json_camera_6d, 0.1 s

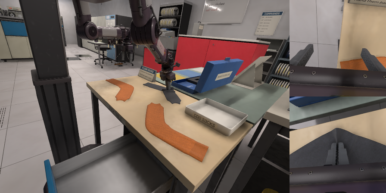R 166 -61 948, 17 81 55, 50 41 -76, 3. L -151 -304 1128, -9 91 41, 62 37 -69, 110. Base. Camera 530, 8 -90 -42
{"right": {"position": [0.166, -0.061, 0.948], "rotation": [0.847, -0.409, 0.340, 0.504, 0.412, -0.759], "gripper": 0.003}, "left": {"position": [-0.151, -0.304, 1.128], "rotation": [0.780, -0.198, 0.594, 0.620, 0.374, -0.690], "gripper": 0.110}, "base": [0.000, 0.000, 0.000]}

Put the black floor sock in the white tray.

{"right": {"position": [0.172, -0.095, 0.925], "rotation": [0.847, -0.424, 0.321, 0.502, 0.436, -0.747], "gripper": 0.000}, "left": {"position": [-0.151, -0.304, 1.128], "rotation": [0.780, -0.198, 0.594, 0.620, 0.375, -0.689], "gripper": 0.110}, "base": [0.000, 0.000, 0.000]}
